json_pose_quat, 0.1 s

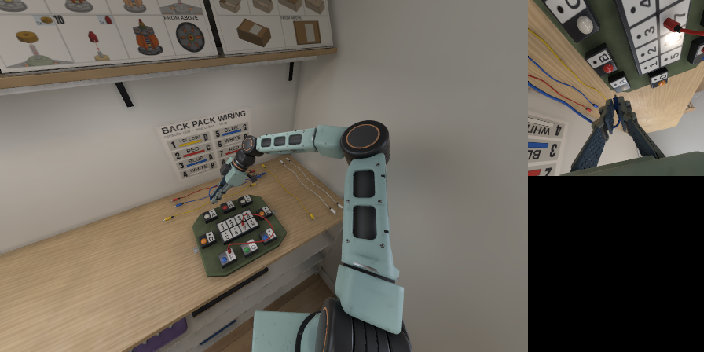R 482 362 123, -20 59 -78, -94 -34 -2, 11. Head 2 42. Camera 4 139 683, 74 3 -67, 4 -100 0
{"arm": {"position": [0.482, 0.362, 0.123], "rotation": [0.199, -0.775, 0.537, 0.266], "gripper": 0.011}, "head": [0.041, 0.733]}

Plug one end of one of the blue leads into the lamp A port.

{"arm": {"position": [0.475, 0.372, 0.104], "rotation": [0.205, -0.778, 0.522, 0.284], "gripper": 0.000}, "head": [0.041, 0.731]}
